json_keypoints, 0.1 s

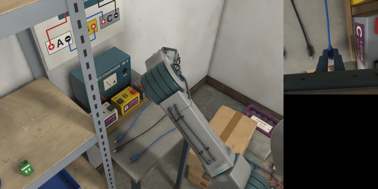R 590 -159 63, 6 -1 -100, 100 4 6, 12. Base. Camera -16 404 907, 56 -41 -72, -59 -81 -1
{"arm": {"points": [583.6, -158.5, 183.2, 574.5, -160.0, 62.5, 605.9, -158.9, 64.3]}, "base": [0.0, 0.0, 0.000]}

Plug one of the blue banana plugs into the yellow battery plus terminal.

{"arm": {"points": [579.6, -169.0, 191.9, 581.3, -155.5, 72.2, 601.2, -155.8, 74.1]}}
